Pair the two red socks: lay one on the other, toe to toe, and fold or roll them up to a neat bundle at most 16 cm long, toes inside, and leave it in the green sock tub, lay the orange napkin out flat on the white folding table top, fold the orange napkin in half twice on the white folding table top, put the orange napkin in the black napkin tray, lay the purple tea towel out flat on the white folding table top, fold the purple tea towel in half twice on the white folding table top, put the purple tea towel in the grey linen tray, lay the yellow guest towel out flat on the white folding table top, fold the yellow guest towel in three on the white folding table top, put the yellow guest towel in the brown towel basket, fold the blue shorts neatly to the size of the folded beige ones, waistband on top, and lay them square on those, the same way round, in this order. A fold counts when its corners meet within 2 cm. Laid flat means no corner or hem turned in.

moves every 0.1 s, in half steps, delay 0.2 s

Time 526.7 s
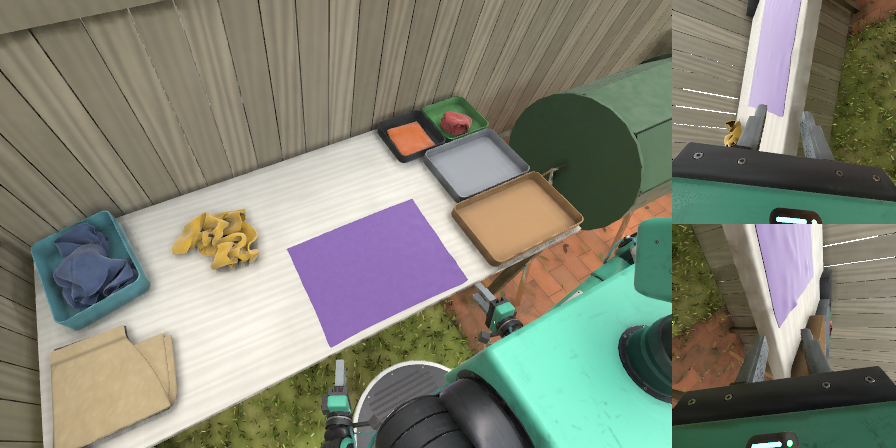C559 R610765350468533589486406530040e692699347 L505765294505529596515595471041e465685185

R502498498
hold
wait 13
R500508498502496502506 L502510504502490504505
R500518498504490504511 L502520508502478508511
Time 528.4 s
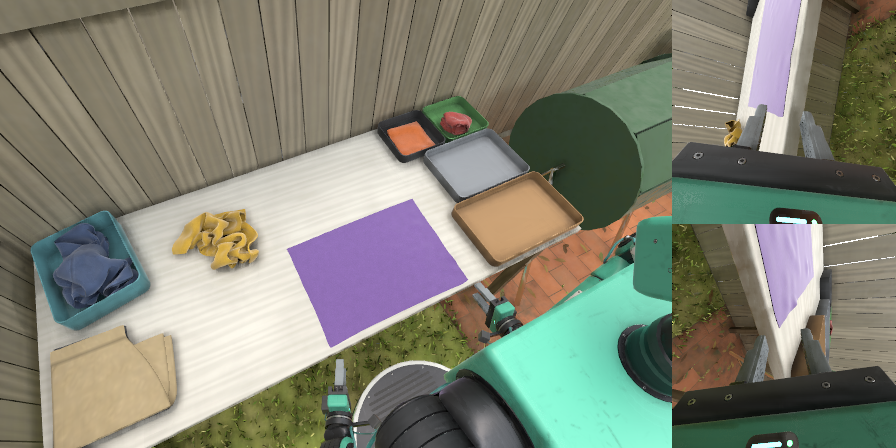C559 R610765350468533589486406530040e692699347 L505765294505529596515595471041e465685185

R500522498504488504500 L504522510500472510500
R500520500502488504506 L502520508500472510505
R498520500502490506500 L502520508500474510500
R500522500502490506505 L502520508500474510506
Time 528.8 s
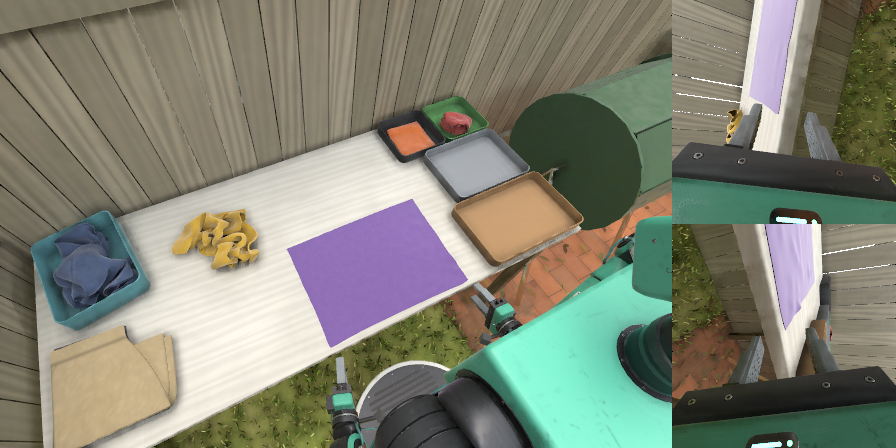C559 R610768350462530588486405527051e692699347 L505768296491528596514595473052e474692183

R500522498502488504500 L502520508500472510500
R498520504502488504500 L500520510500474510500
R485514530502494504500e486498516 L487514534500484506500
R471510559e479496526 L473508561
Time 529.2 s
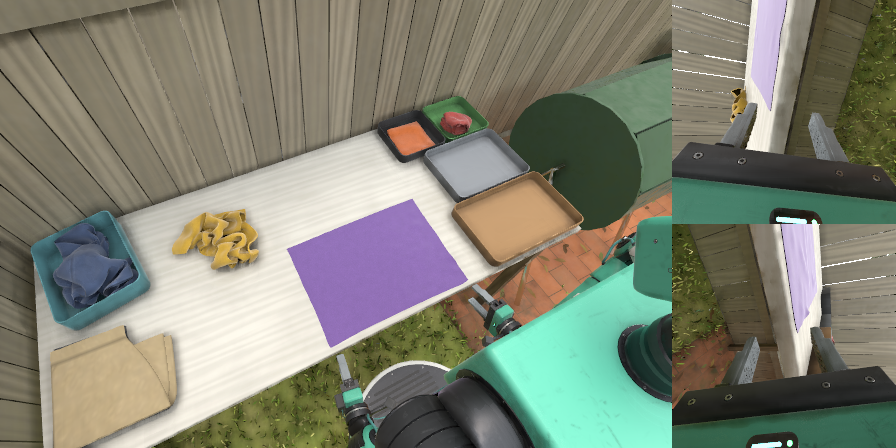C559 R609773350454527584488404525062e692699347 L505773298471527592512596476063e489701182

R465506565e481494526 L465506567
R471508553e484498518 L469508555
R483510530 L483510532
R494512510 L496512512
